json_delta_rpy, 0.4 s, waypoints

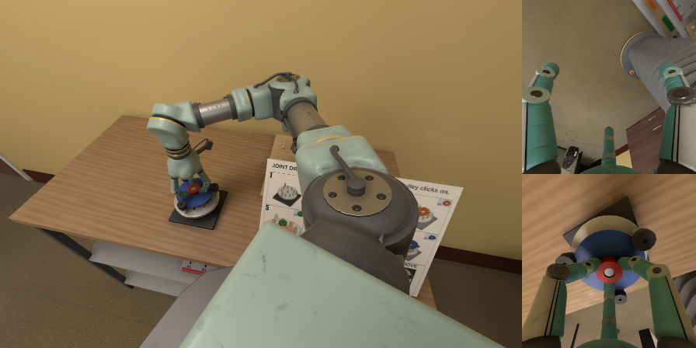R 462 -315 99, 0 -1 -100, -79 61 0, 29, tips 0 -22 146, 20 11 146, -19 12 146. L 346 292 384, 0 0 -100, 0 -100 0, 142, tips 0 82 147, 71 -41 147, -71 -41 147. Base. Head -58 48. Camera 68 -67 632, 35 -57 -74, -85 -53 0

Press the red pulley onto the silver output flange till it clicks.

{"right": {"position": {"x": 0.0, "y": 0.0, "z": -2.0}, "rotation": {"roll": 0.2, "pitch": -0.1, "yaw": 0.0}, "grip": 0.14, "thumb": {"thumb_x": 0.0, "thumb_y": 2.5, "thumb_z": -0.5}, "index": {"index_x": -2.9, "index_y": -1.6, "index_z": -1.0}, "middle": {"middle_x": 3.1, "middle_y": -1.4, "middle_z": -1.0}}, "left": {"position": {"x": -0.3, "y": 0.4, "z": -0.2}, "rotation": {"roll": 0.0, "pitch": -0.1, "yaw": 0.0}}, "base": {"forward": 0.1, "left": -0.2, "turn_left": 0.1}, "head": {"pan": 0.1, "tilt": 0.0}}
